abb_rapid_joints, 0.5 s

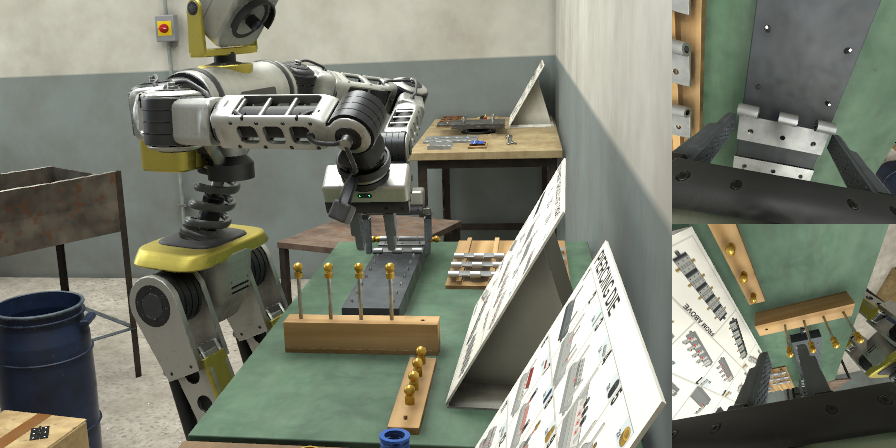R joints 94 50 -95 53 124 -98 -103, 511 -342 205, -16 50 -85, -96 -29 0, 33. L joints 72 63 -100 134 -114 78 2, 286 213 42, 0 0 -100, -95 -30 0, 110. Torso joints 437. Base. Camera 1067 -1470 511, -47 86 -22, 88 47 -5
T_ROB_R: MoveAbsJ [93.7,50.5,-94.7,52.9,124.0,-97.7,-102.5], vmax, fine, tool0;
T_ROB_R: g_MoveTo 32.5;
T_ROB_L: MoveAbsJ [71.9,62.6,-99.6,134.2,-114.4,78.2,2.2], vmax, fine, tool0;
T_ROB_L: g_MoveTo 110.0;
Set_torso [436.6];
Set_base [0.0,0.0,0.0];

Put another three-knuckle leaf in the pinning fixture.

T_ROB_L: MoveAbsJ [77.3,64.8,-94.6,130.7,-104.8,81.7,-5.5], vmax, fine, tool0;
